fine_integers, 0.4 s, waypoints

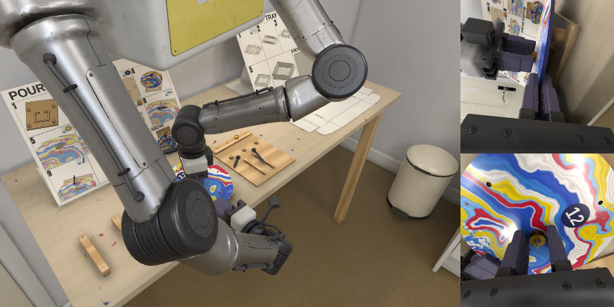R 5 -1 47, 0 0 -100, 79 -62 0, 27. L -84 19 28, 97 -22 0, 0 0 -100, 4. Base. Camera -399 448 624, 43 -65 -63, -83 -56 1
493,-114,4668,28221,13748,-12,2722,-8395,1869,2783,-10936,13721,-13768,387,0,0,0

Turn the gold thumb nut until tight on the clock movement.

507,-126,4668,27853,14488,-17,3384,-8354,1854,2772,-10952,13721,-13789,0,3,10,0
